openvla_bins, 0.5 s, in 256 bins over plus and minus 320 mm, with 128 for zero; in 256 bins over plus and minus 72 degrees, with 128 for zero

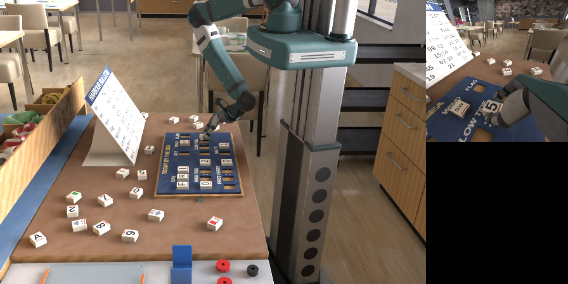R -30 -31 1639, -61 78 16, -13 -29 95, 14, tips 16 26 125, 16 67 126, 6 44 68. Base. Camera 1540, 2 -90 -44

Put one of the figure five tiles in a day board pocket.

128 133 131 127 130 140 0 128 128 128 128 128 128 128 128 127 128 128 128
